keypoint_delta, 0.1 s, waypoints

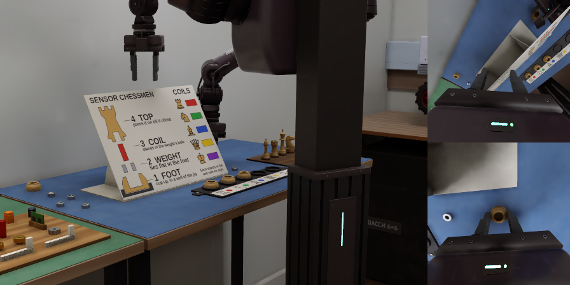R -22 413 1984, -6 100 -7, -75 0 66, 38. L -202 135 1828, 0 100 0, 99 0 -11, 50. Base. Camera 429, 0 18 98, 100 0 0

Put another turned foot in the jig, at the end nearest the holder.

R501496500493501507507501494 L500500500500500501500500501 B500500500
